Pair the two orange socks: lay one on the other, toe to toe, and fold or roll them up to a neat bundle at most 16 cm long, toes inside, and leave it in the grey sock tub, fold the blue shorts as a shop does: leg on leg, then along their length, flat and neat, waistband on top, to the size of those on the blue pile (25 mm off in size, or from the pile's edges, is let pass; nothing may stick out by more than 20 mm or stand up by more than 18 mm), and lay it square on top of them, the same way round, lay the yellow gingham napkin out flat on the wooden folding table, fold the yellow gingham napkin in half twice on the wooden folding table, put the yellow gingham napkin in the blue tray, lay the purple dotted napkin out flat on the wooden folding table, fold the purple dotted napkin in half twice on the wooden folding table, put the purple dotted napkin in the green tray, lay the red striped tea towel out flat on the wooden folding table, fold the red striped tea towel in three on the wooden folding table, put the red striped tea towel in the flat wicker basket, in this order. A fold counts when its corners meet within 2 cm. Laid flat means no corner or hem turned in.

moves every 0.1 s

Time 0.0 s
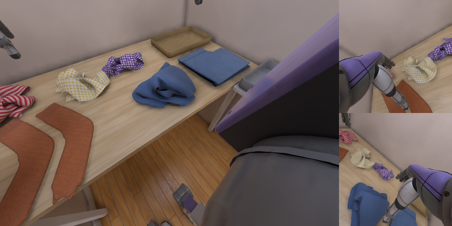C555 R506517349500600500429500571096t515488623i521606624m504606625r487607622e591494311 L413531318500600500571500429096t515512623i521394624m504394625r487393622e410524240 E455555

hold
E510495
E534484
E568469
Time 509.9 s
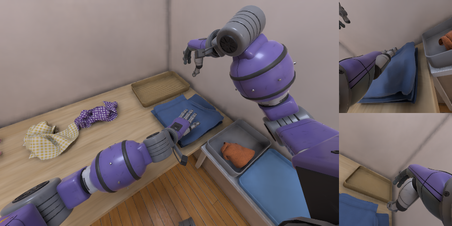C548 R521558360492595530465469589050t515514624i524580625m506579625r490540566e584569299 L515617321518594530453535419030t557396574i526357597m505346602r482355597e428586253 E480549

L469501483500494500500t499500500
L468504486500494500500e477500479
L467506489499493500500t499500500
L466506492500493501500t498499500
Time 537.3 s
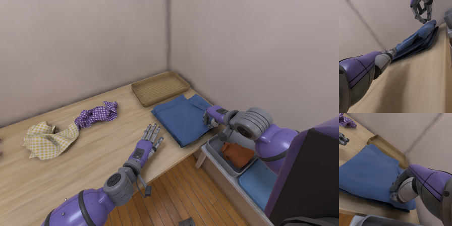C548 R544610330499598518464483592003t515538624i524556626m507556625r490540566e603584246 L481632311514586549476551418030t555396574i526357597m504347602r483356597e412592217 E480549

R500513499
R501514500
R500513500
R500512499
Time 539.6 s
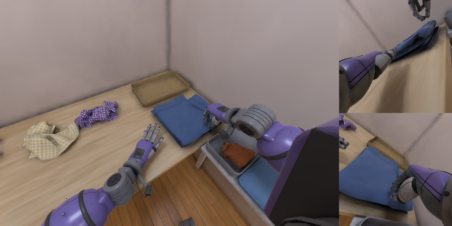C548 R544606330498598518464483592004t515537624i524556626m507556625r490540566e604583247 L481632311514586549476551418030t555396574i526357597m504347602r483356597e412592217 E480549

R500494501
R500498500
hold
hold
R496496501500499500500t500497500i500503500m500503500 L497492496498499500500
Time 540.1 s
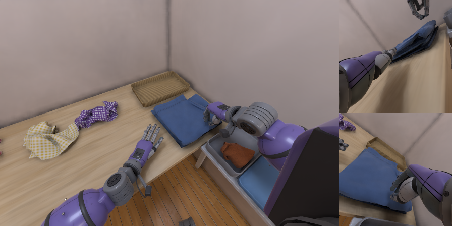C548 R544605330498598518464483592004t515537624i524556626m507556625r490540566e604582248 L481632311514586549476551418030t555396574i526357597m504347602r483356597e412592217 E480549

R492492503500498501500t500492500i500508500m500509500 L493483491496499501500
R487488505499497502500t500487500i500513500m500514500 L489472486494498501500e478482505
R483486505499496502500t500484500i500516500m500516500 L486466483492497502500e476478506
R481484506499496502500t500485500i500515500m500515500 L483464483491496503500e478477505
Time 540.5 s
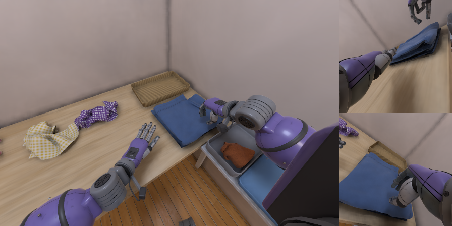C548 R539600332496598517461483590030t515524624i524570626m507570625r490540566e604582255 L476621305512590543478544413030t555396574i526357597m504347602r483356597e404585218 E480549

R481484506499496502500 L480465485491496502500e479477505
R481487505499496501500 L474469490491495502500e479476503
R482490504499496501500 L468473495492494502500e480475501
R482492504499496501500 L464477500494493501500e480473497
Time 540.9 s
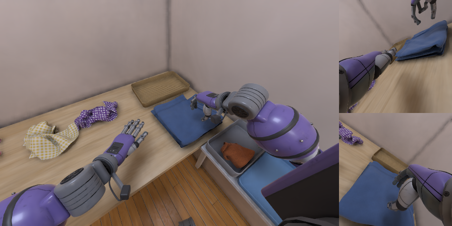C548 R530594334493599515456483588049t515515624i524579626m507580625r490540566e600582265 L465608300506595532483532407030t555396574i526357597m504347602r483356597e395575219 E480549

R482495504499495500500 L461482503494492500500
R482496504499495500500 L459482506494492500500
R482496504499496500500 L458482507495492500500
R482495504499496500500 L458482506495492501500
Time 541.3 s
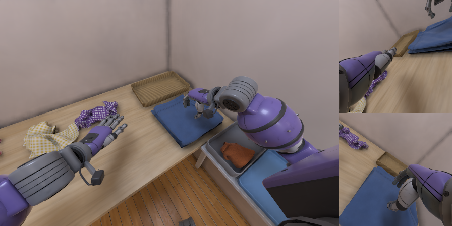C548 R523592335492599513450485585049t515515624i524579626m507580625r490540566e596583273 L448601301503597524494524403030t555396574i526357597m504347602r483356597e388563216 E480549

R483495505499495499500 L458482506495492501500
R483496504500495500500 L458482506495492500500
R483496503500496500500 L459483506495492500500
R486496503499497500500 L468486504496494501500
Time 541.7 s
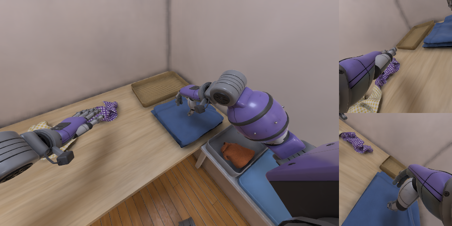C548 R515591337492599512445486582049t515515624i524579626m507580625r490540566e590583280 L430593303500599517506517402030t555396574i526357597m504347602r483356597e383553212 E480549

R489497503499497500500 L477490503497496501500
R495499501 L488495502498498500500
hold
hold
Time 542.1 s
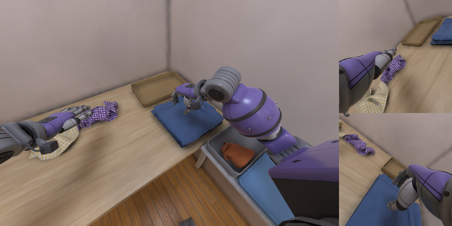C548 R512590338492599511442487581049t515515624i524579626m507580625r490540566e587583282 L423590304499599514510514401030t555396574i526357597m504347602r483356597e383550211 E480549

hold
hold
Lt511508504i500505505m500502502r500501502
Lt523533520i499516515m501513511r501521516
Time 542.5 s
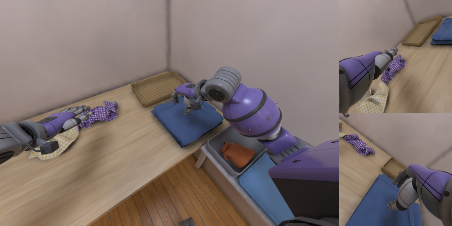C548 R512590338492599511442486581049t515515624i524579626m507580625r490540566e587583282 L423590304499599514509514401032t562401577i526360601m504348604r483357599e383550211 E480549

Lt514562538i498525521m501527519r504573519
Lt479583543i498530520m502539518r507597483
Lt441583529m501529511r506573453
Lt447553511i499512506m501518504r504528456
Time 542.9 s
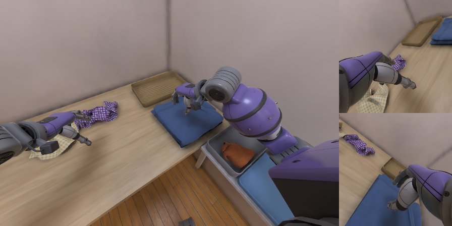C548 R512590338492599511442486581049t515515624i524579626m507580625r490540566e587583282 L423590304499599514509514401091t535496626i524392623m506389625r490459579e383550211 E480549

Lt469527498m500507501
Lt489510497r500501493
Lr500499496
Le502506500
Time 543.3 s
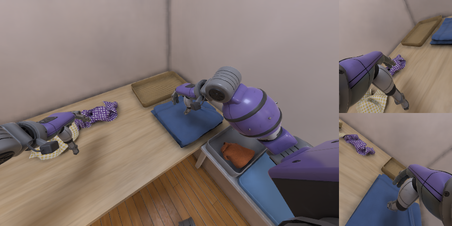C548 R512590338492599511442486581049t515515624i524579626m507580625r490540566e587583282 L423590304499599514509514401096t516512623i524394624m506394625r490460567e383550211 E480549

Lt499500500e505516499
Le508524499
Le510527499
Le513529499
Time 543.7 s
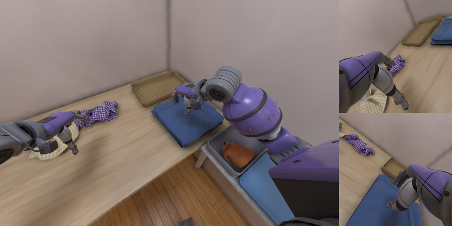C548 R512589338492599511442486581049t515515624i524579626m507580625r490540566e587583282 L424590304499599514509514401096t515512623i524394624m506394625r490459566e386559211 E480549

Le516530500
L500500501e519532502
Le521534503
Le524535505
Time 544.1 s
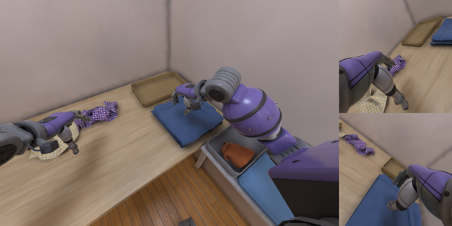C548 R512590338492599511442486581049t515515624i524579626m507580625r490540566e588583282 L423590304499599514509514401096t515512623i524394624m506394625r490459566e393573211 E480549

Le526532506
L500500499e518520504
hold
hold
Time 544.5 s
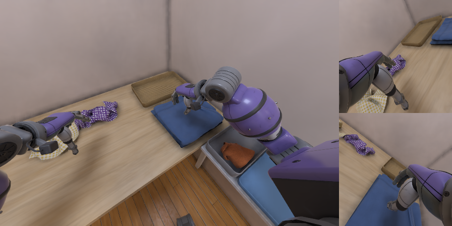C548 R512590338492599511442486581049t515515624i524579626m507580625r490540566e587583282 L423590304499599514509514401096t515512623i524394624m506394625r490459566e401582213 E480549

hold
hold
B501504503
B502510508
B504516514
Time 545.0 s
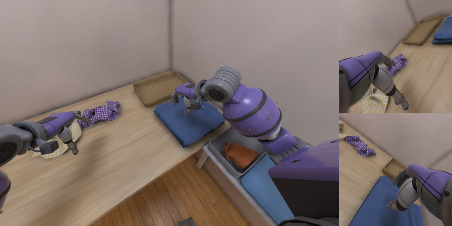C548 R512590338492599511442486581049t515515624i524579626m507580625r490540566e588583282 L423590304499599514509514401096t515512623i524394624m506394625r490459566e401582213 E480549

L498501500 B506522518
B508527522
B508530525
B509533528
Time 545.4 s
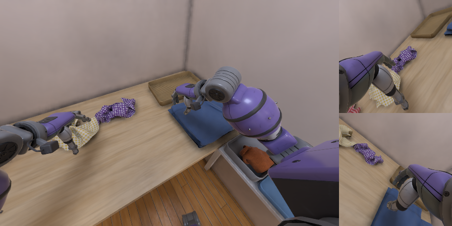C548 R512590338492599511442486581049t515515624i524579626m507580625r490540566e590583281 L423590304499599514509514401096t515512623i524394624m506394625r490459566e402582214 E480549

B509535529
B509537531
B509536530
B509535529
